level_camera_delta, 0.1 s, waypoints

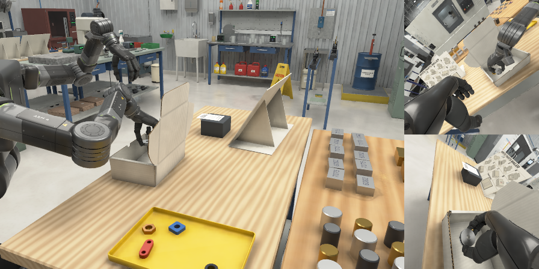R -202 460 1112, -1 100 -1, 86 1 51, 30, tips 16 23 124, 24 70 126, 6 66 125, -10 43 56, -22 41 51. L -319 256 1309, 0 100 0, -92 0 40, 50, tips 14 -14 124, 21 -79 125, 4 -79 125, -12 -80 121, -27 -82 109. Base. Camera 538, 0 36 93, 100 -1 0

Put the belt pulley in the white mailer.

R500554506501500500485t500511498i499493499m500497499r500500500l501499501 L500500500500500500501t500500500i500500500m500500500r500500500l500500500 B500500500
